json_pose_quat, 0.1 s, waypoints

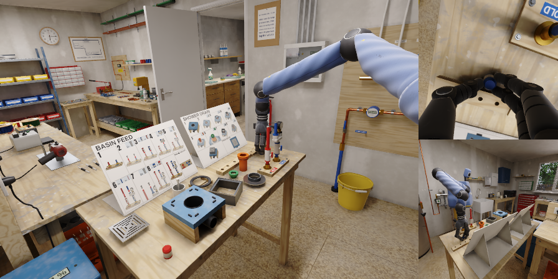R 205 -1058 32, 0 0 -100, 57 82 0, 16, tips 0 -20 176, 15 20 178, -15 18 177. Base. Camera 639 89 560, -10 -93 -35, -99 14 -7
{"arm": {"position": [0.205, -1.058, 0.032], "rotation": [0.001, -0.296, -0.955, 0.000], "gripper": 0.016, "thumb": [0.000, -0.020, 0.176], "index": [0.015, 0.020, 0.178], "middle": [-0.015, 0.018, 0.177]}, "base": [0.000, 0.000, 0.000]}

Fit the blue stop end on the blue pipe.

{"arm": {"gripper": 0.001, "thumb": [0.000, 0.003, 0.166], "index": [0.015, 0.001, 0.170], "middle": [-0.015, 0.001, 0.171]}}
